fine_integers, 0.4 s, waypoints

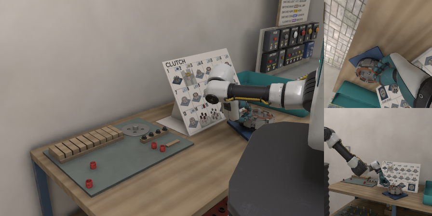R 254 -647 95, -40 -86 -31, 15 27 -95, 5, tips 16 37 124, 24 58 125, 6 57 125, -10 43 55, -22 41 51. Base. Camera 84 389 512, 42 -83 -37, -89 -45 -1
25444,-64672,9455,-5261,-23039,16803,540,1563,3741,12420,2385,5829,12517,633,5731,12483,-996,4330,5548,-2169,4143,5079,0,0,0

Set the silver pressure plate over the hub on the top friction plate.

26178,-63290,11734,-5260,-23013,16825,776,1563,3541,12420,2384,5831,12518,627,5846,12542,-992,3999,6092,-2169,4043,5379,-4,13,1
